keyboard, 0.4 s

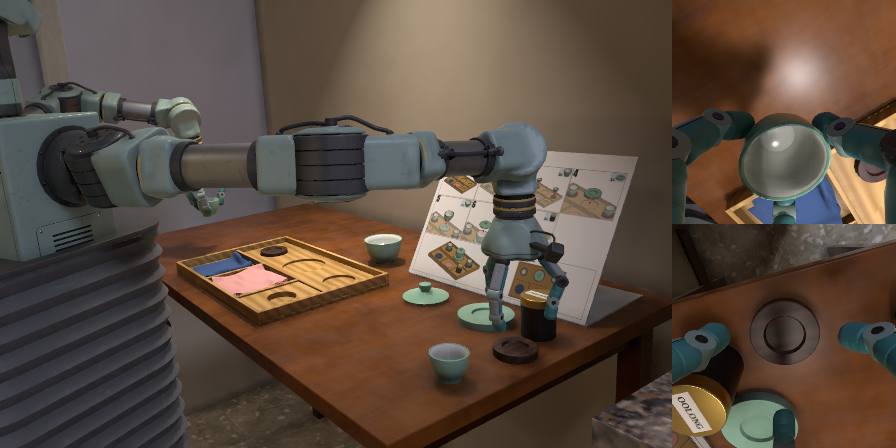R 245 370 859, 1 100 0, -98 1 19, 83, tips 0 -49 147, 43 25 146, -43 25 146. L -357 312 1556, 14 99 10, 81 -17 56, 47, tips 0 30 146, 27 -16 146, -29 -16 147. Base. Camera 442, -2 24 97, 100 7 0

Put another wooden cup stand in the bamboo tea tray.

R> d1 f34 w1 L> x15
